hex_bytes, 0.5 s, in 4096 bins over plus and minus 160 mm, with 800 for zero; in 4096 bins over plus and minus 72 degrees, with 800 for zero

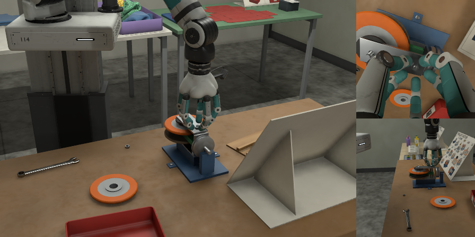R 57 529 1035, 0 100 0, -19 0 -98, 30, tips 0 -23 147, 21 -7 147, 13 19 147, -13 19 147, -21 -7 146. Camera 664, 0 45 89, 100 -1 0

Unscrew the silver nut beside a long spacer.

80780182F800800800CF6800800800800800800800800800800800800800800800
